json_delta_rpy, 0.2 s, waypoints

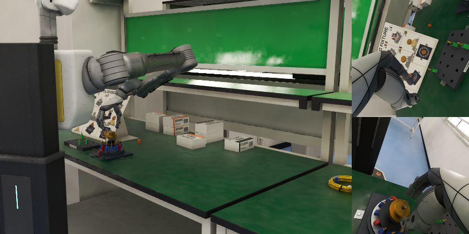R 453 -39 141, -3 -2 -100, -65 76 0, 50, tips 13 18 134, 26 83 135, 7 84 135, -11 44 71. L 558 302 180, 44 26 -86, -64 76 -9, 10, tips 15 -32 134, 17 -70 135, 7 -47 80, -11 -44 71. Base. Camera -1227 -861 515, 94 28 -18, 28 -96 0

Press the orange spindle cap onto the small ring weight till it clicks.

{"right": {"position": {"x": 0.2, "y": 0.0, "z": 0.6}, "rotation": {"roll": 0.1, "pitch": 0.1, "yaw": 0.0}, "thumb": {"thumb_x": -0.1, "thumb_y": -0.5, "thumb_z": -0.1}, "index": {"index_x": 0.0, "index_y": -0.7, "index_z": 0.0}, "middle": {"middle_x": -0.4, "middle_y": 0.2, "middle_z": -0.1}, "ring": {"ring_x": 0.0, "ring_y": 0.0, "ring_z": 0.1}}, "left": {"position": {"x": 0.2, "y": -0.2, "z": -0.1}, "thumb": {"thumb_x": 0.3, "thumb_y": 0.0, "thumb_z": 0.0}, "index": {"index_x": -0.3, "index_y": 0.1, "index_z": -0.1}, "middle": {"middle_x": -0.1, "middle_y": -0.1, "middle_z": 0.2}, "ring": {"ring_x": 0.0, "ring_y": 0.0, "ring_z": 0.1}}, "base": {"forward": -0.1, "left": -0.1, "turn_left": 0.0}}
